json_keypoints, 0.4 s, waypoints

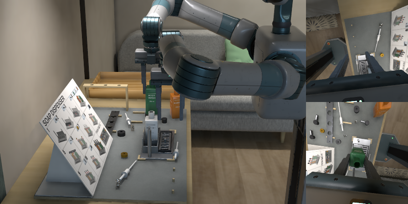R 522 -58 1063, 0 -1 -100, -100 1 0, 50. L 443 204 1067, 0 0 -100, 100 0 0, 63. Base. Camera 406 1586 1661, 6 -93 -37, -100 -7 -1
{"right": {"points": [522.2, -56.9, 1183.0, 557.2, -58.3, 1063.1, 487.7, -57.4, 1062.9]}, "left": {"points": [443.3, 204.1, 1186.8, 484.4, 203.6, 1066.7, 401.6, 203.7, 1067.0]}, "base": [0.0, 0.0, 0.000]}

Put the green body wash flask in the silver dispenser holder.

{"right": {"points": [521.6, -57.6, 1150.1, 551.2, -57.7, 1030.0, 491.8, -57.5, 1030.1]}, "left": {"points": [443.1, 203.5, 1187.0, 484.2, 203.1, 1066.9, 401.4, 203.2, 1067.1]}, "base": [0.0, -0.1, 0.000]}
